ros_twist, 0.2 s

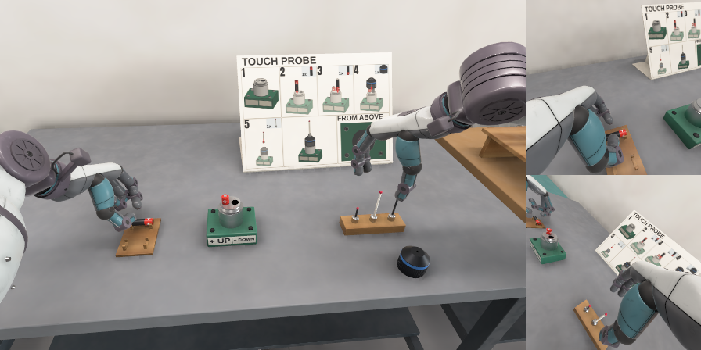R 641 -222 975, 0 0 -100, 100 5 0, 77, tips 22 9 153, 34 107 155, 9 107 154. L 853 228 887, -22 -38 -90, -92 37 7, 13, tips 24 -35 133, 26 -82 135, 9 -54 92. Camera 298 224 1343, 72 -38 -58, -46 -89 1

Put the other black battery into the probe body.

right_twist: {linear: {x: 0.000, y: 0.000, z: 0.000}, angular: {x: 0.00, y: 0.00, z: 0.00}}
right_gripper: {position: 0.077}
right_thumb: {thumb_x: 0.000, thumb_y: 0.000, thumb_z: 0.000}
right_index: {index_x: 0.000, index_y: 0.000, index_z: 0.000}
right_middle: {middle_x: 0.000, middle_y: 0.000, middle_z: 0.000}
left_twist: {linear: {x: 0.001, y: -0.005, z: -0.045}, angular: {x: 0.00, y: 0.00, z: 0.00}}
left_gripper: {position: 0.013}
left_thumb: {thumb_x: 0.000, thumb_y: 0.000, thumb_z: 0.000}
left_index: {index_x: 0.000, index_y: 0.000, index_z: 0.000}
left_middle: {middle_x: 0.000, middle_y: 0.000, middle_z: 0.000}
